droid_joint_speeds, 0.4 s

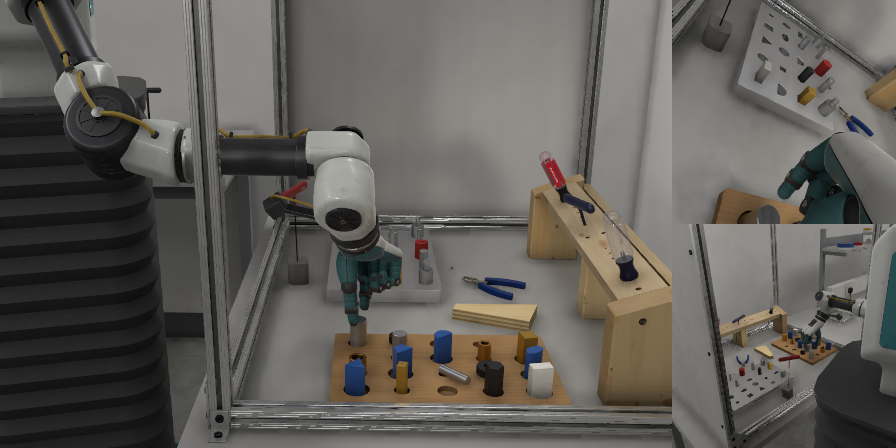R joints 16 44 67 77 -79 -76, 424 -465 851, 0 0 -100, 54 84 0, 21, tips 15 22 124, 15 71 125, 7 44 74, -10 40 66, -21 39 60. Torso joints 439. Base. Camera 170 -1442 1315, 21 92 -32, 97 -22 -1

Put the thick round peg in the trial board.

[0.05, -0.07, -0.15, -0.06, 0.03, -0.11, 0.78, 0.000, 0.000, 0.000, 0.000, 0.000, 0.000, 0.000, 0.000, 0.000, 0.000, 0.000, 0.000, 0.000, 0.000, 0.000, 0.000, 0.000, 0.000, 0.000]
